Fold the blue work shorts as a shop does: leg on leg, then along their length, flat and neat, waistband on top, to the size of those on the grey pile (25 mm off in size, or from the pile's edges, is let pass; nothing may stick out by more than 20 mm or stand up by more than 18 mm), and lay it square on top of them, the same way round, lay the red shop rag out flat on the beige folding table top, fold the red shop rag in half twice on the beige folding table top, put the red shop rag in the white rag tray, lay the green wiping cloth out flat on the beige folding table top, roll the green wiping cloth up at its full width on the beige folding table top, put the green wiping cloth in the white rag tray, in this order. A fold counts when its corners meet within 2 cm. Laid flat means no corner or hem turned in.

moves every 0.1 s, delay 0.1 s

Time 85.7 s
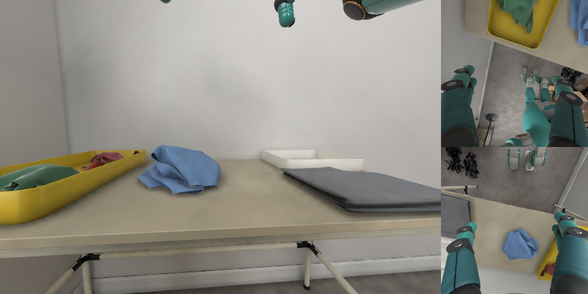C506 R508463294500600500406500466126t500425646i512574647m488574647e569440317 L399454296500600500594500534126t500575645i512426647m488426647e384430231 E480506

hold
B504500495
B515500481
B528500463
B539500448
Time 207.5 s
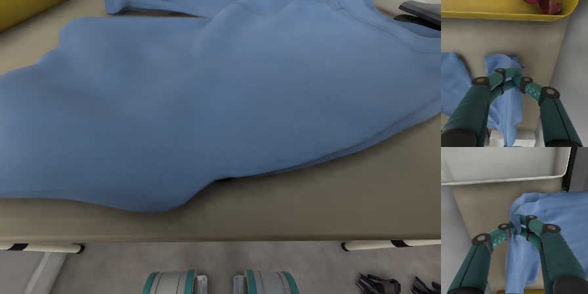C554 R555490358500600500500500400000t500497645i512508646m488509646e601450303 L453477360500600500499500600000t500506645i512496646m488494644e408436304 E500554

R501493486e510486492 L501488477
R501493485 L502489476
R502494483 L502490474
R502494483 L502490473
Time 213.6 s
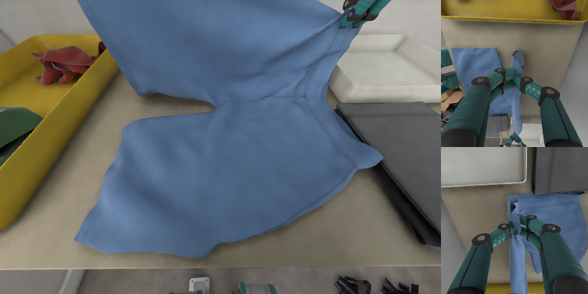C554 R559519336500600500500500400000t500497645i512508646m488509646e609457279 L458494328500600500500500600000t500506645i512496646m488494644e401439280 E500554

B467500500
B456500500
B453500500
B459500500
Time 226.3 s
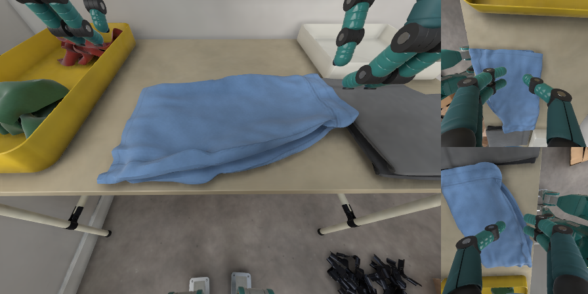C555 R536523297499600500500500400029t500476645i512523646m488523647e608464278 L456520316500600500499500600027t500522645i512479646m488479647e405423279 E500554

R476503497t500502500i500498500m500498500
R470505497t500508498i500494499m500494499
R468507496t500498501i500501501m500502501
R468508495
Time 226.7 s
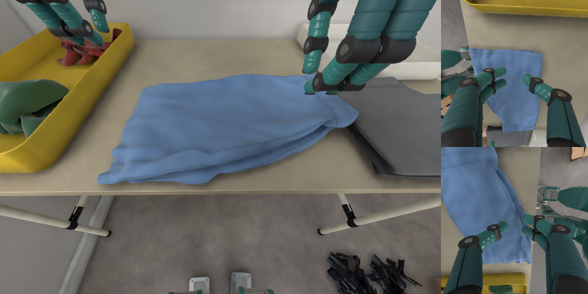C555 R524525295500600500501500400020t500482644i512519646m488518646e600466284 L456521316500600500499500600027t500522645i512479646m488479647e405423279 E500554

R468510495m500503500
R470513495
R472514495500500500500
R474515495
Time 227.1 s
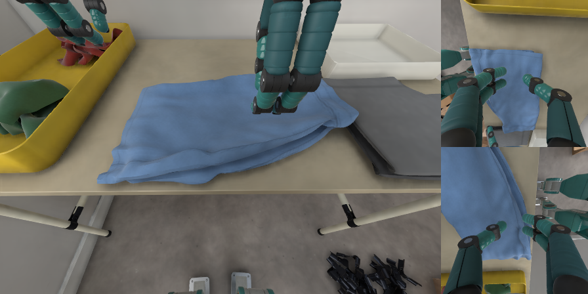C555 R511530293500600500501500400026t500478646i512521647m488521646e587471290 L456520316500600500499500600027t500522645i512479646m488479647e405423279 E500554

R475516496
R477518496
R479518497
R481518498
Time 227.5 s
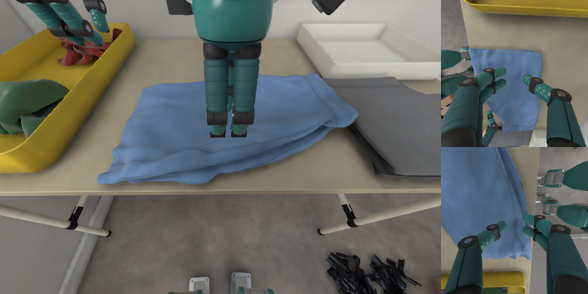C555 R500538291500600500501500400026t500478646i512521647m488521646e575476293 L456520316500600500499500600027t500522645i512479646m488479647e405423279 E500554

R483521500
R485524500
R487526500
R489525501
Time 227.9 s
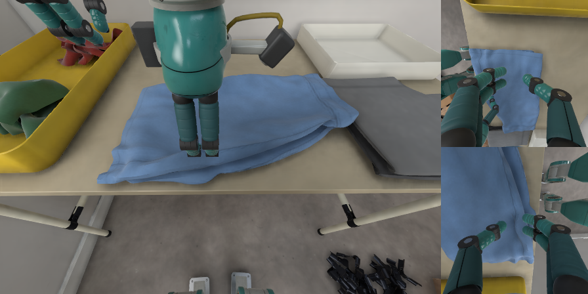C555 R492547291500600500501500400026t500478646i512521647m488521646e567482293 L456520316500600500499500600027t500522645i512479646m488479647e405423279 E500554

R493521501
R496515500
R498507500
R499502500
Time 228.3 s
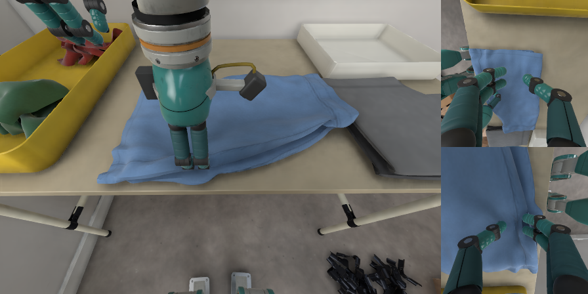C555 R490556291500600500501500400026t500478646i512521647m488521646e563487292 L456520316500600500499500600027t500522645i512479646m488479647e405423279 E500554

R500500500
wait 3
Rt500506500i500494500m500496501
hold
Rt500506500i500494500m500496501
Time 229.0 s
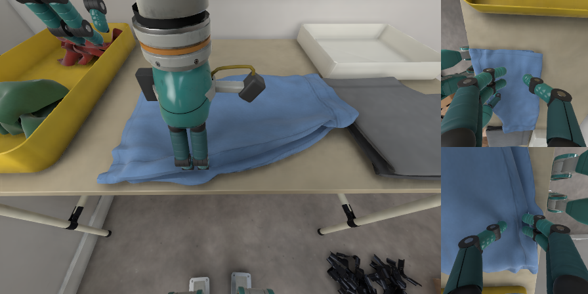C555 R489556291500600500501500400022t500480646i512519647m488520647e563487292 L456520316500600500499500600027t500522645i512479646m488479647e405423279 E500554

Rt500506500i500494500m500494500
Rt500506500i500494500m500494500
Rt500506500i500494500m500493500
Rt500506500i500494500m500494500
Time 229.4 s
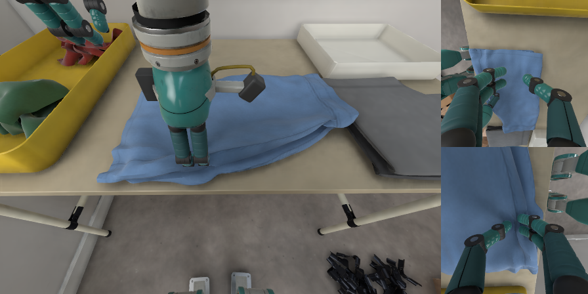C555 R490556291500600500501500400008t500488646i512512647m488513647e563487292 L456520316500600500499500600027t500522645i512479646m488479647e405423279 E500554

Rt500506500i500494500m500493500
Rt500506499i500494499m500493499
Rt500506499i500493499m500493499
Rt500506499i500494499m500493499
